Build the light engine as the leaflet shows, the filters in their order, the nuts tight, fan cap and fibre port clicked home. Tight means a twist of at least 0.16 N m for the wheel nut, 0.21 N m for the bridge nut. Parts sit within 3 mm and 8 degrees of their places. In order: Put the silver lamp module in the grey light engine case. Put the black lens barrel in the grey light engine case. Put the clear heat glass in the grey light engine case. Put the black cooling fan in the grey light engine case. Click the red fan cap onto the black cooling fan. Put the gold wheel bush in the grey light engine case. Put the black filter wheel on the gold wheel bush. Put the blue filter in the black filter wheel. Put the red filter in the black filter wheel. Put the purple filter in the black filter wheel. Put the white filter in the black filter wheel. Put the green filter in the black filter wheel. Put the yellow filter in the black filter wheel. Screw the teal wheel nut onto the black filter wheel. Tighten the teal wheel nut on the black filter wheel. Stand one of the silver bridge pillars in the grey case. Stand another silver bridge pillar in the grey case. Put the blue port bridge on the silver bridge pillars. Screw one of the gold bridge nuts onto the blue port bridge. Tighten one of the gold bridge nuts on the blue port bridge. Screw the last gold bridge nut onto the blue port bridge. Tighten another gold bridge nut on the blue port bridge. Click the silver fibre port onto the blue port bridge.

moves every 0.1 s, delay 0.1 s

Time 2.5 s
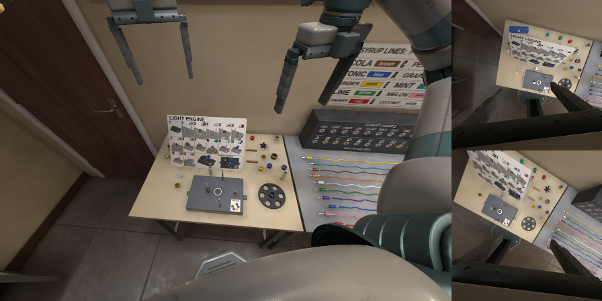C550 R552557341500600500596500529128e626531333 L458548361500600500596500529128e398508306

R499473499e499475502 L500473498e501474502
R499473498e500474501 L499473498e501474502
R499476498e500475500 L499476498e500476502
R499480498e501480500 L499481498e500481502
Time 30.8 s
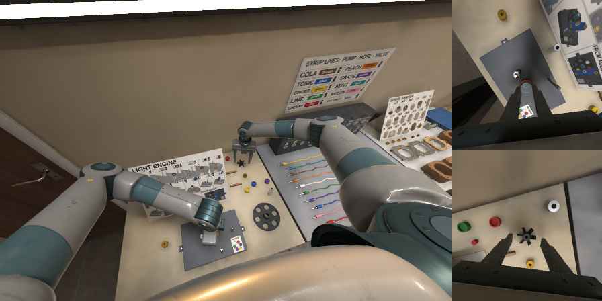C550 R527693393500600500599500488076e589588348 L489679288500600500507500600029e407600306

R498498498 L498499498
hold
hold
hold
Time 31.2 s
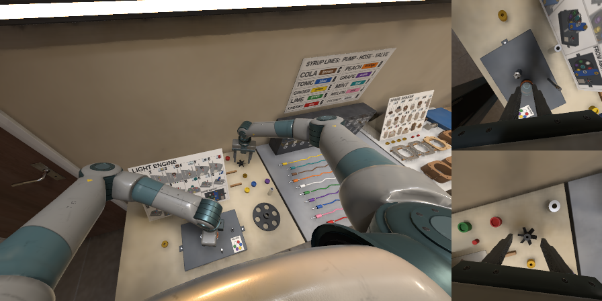C550 R526693393500600500599500488076e589588348 L488679288500600500507500600029e407600306

R500505500 L499502499
R501512501 L499504500
R501517500 L499506500
R501518500 L500507499
R500513499 L500507499
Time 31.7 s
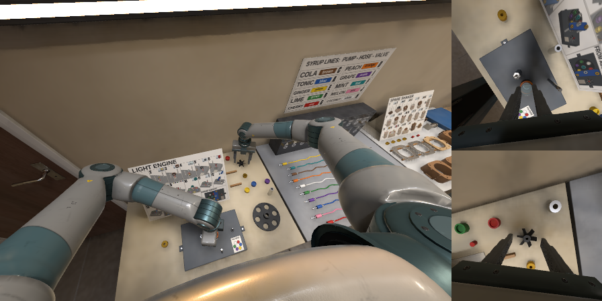C550 R527696393500600500599500488076e587589348 L488681288500600500507500600029e407601306

R500508499 L499506499
hold
hold
hold
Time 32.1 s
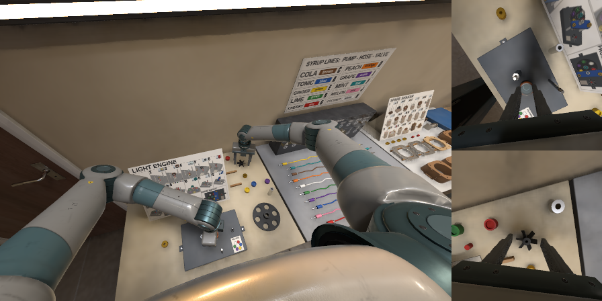C550 R527699393500600500599500488076e586591347 L488683288500600500507500600029e407602305

R500499499500500500474 L500500499
hold
hold
hold
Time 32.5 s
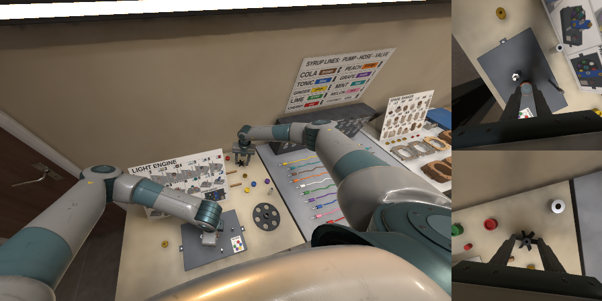C550 R527700393500600500599500488057e586591347 L488683288500600500506500600029e407602305

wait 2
R500490498500500500490 L499499499500500500515
R500481496 L499498499500500500509
R499475487 L499490499
R499475475 L499479499
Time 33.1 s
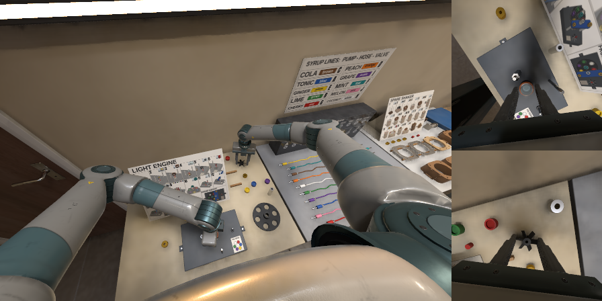C550 R527698393500600500599500488057e587590347 L488683288500600500507500600043e407602305

R498478457500499500500 L497464499
R498480443 L492454500
R498480433 L477453502500501500500
R498480429499499500500e524494492 L461459505500502499500
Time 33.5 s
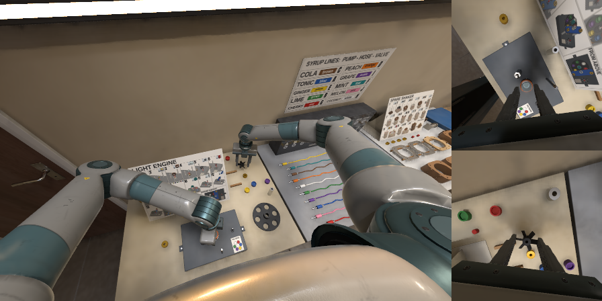C550 R527691382500600500599500489057e595586346 L488674288500600500506500600038e406597307

R498481427e521494493 L444474508
R498482426499498500500 L433488510499502498500
R497483426 L428500512499502498500e423469460
R497484427 L427506512499503498500e425470453
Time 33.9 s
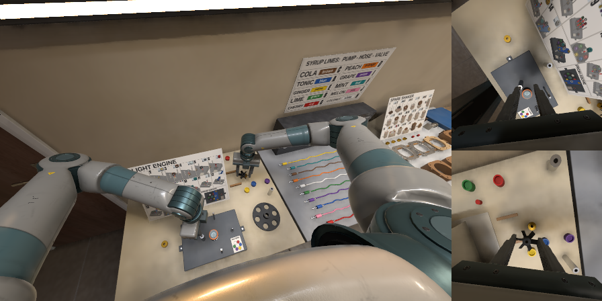C550 R526684360500600501599500490057e603584344 L472664291502600500508500600038e389586304

R494486427 L428509512e431472449
R492488428499499499500 L428510512500503499500e436473445
R487490428 L427510514500503499500e442474443
R483491429 L425511514500503498504e449474442
